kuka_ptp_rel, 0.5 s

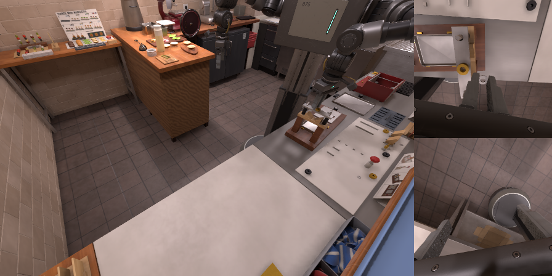R joints 120 51 -125 125 -71 9 -135, 431 -350 1186, 0 0 -100, -91 -42 0, 110. L joints 101 28 -113 128 -71 -3 71, 409 195 1113, 0 0 -100, 90 -43 0, 14. Torso joints 940. Base. Camera 1270 210 1580, -56 -43 -71, -62 79 0

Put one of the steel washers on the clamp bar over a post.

R: PTP_REL {A1 0.17, A2 -0.28, A3 0.14, A4 0.14, A5 -0.10, A6 0.21, A7 0.40}
L: PTP_REL {A1 0.85, A2 -8.53, A3 -2.53, A4 5.37, A5 3.59, A6 -3.24, A7 12.62}
L: GRIP(0.0)
SET_torso({t1 -1.2})
